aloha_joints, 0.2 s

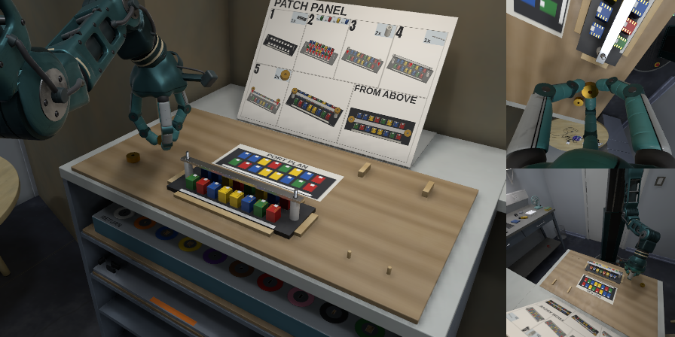R joints 1 20 82 -22 -69 -145, 553 -49 85, 0 0 -100, -82 57 0, 20, tips 0 -19 151, 16 9 151, -15 9 151. Torso joints 827. Base. Camera -178 -289 464, 86 9 -51, 10 -99 0
[0.022, 0.356, 1.429, -0.386, -1.202, -2.526, 0.14, 0.000, -0.019, 0.151, 0.016, 0.009, 0.151, -0.015, 0.009, 0.151, 0.827, 0.000, 0.000, 0.000]

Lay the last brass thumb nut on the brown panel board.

[-0.036, 0.397, 1.232, -0.499, -1.130, -2.294, 0.03, 0.000, -0.002, 0.142, -0.005, -0.005, 0.137, 0.007, -0.005, 0.136, 0.827, 0.000, 0.000, 0.000]
